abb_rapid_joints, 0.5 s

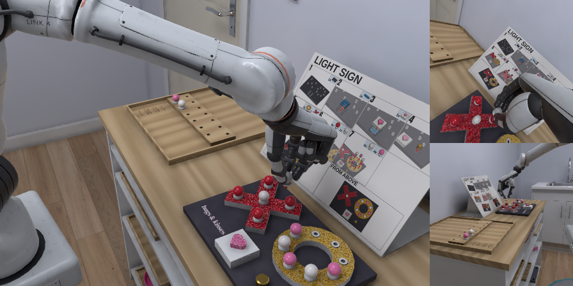R joints 39 13 98 21 55 -81, 590 -289 119, 0 0 -100, 99 12 0, 11, tips 21 50 176, 35 82 178, 9 82 177, -14 61 79, -31 59 73. Torso joints 386. Base. Camera 51 -742 639, 51 67 -54, 79 -61 0
MoveAbsJ [39.1,13.1,98.0,21.4,55.2,-80.7], vmax, fine, tool0;
g_MoveTo 10.9;
Set_thumb [21.3,49.6,176.0];
Set_index [34.5,81.6,177.7];
Set_middle [9.0,82.2,177.5];
Set_ring [-14.0,60.8,79.3];
Set_little [-30.9,59.0,72.7];
Set_torso [385.8];
Set_base [0.0,0.0,0.0];

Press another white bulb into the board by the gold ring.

MoveAbsJ [47.7,23.3,86.7,20.9,63.0,-91.5], vmax, fine, tool0;
g_MoveTo 0.0;
Set_thumb [23.3,69.4,169.1];
Set_index [32.0,71.1,173.8];
Set_middle [8.6,73.1,173.5];
Set_ring [-14.7,60.6,79.1];
Set_little [-30.1,58.7,73.6];
Set_base [0.0,-0.1,0.0];
